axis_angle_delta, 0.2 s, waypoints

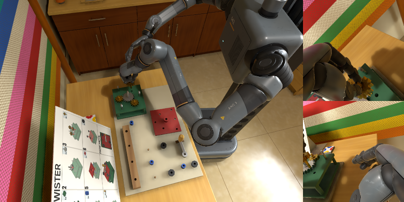R 526 -115 116, -9 80 -60, 100 9 -3, 96, tips 17 -13 122, 29 106 123, 6 107 125, -18 107 121. L 569 62 164, 0 0 -100, -100 0 0, 0, tips 16 -38 123, 24 -55 124, 6 -45 63, -14 -43 56. Base. Camera 508 615 827, -4 -55 -84, -100 4 2

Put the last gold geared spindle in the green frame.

right position: 0.0 0.0 0.0; thumb: 0.0 0.0 0.0
left position: 0.0 0.0 -0.6; rotation: -0.53 -0.85 0.01 0.1; gripper: 0.0; thumb: 0.4 -1.2 -0.4; index: -0.1 1.2 -0.5; middle: 0.0 0.0 0.0; ring: 0.0 0.0 0.0
base: 0.0 0.0 0.0
